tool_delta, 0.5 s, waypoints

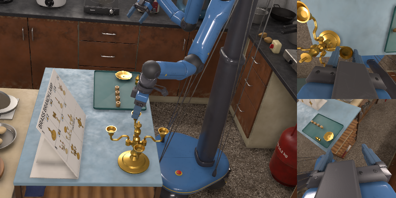R 15 862 2132, -50 67 -55, -74 0 67, 94. L 55 930 1249, -18 98 1, 12 1 99, 43. Base. Camera 1126, 7 56 82, 99 -12 0

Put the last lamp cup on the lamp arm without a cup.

R500500500500499500500 L499500507499500500517 B500500500
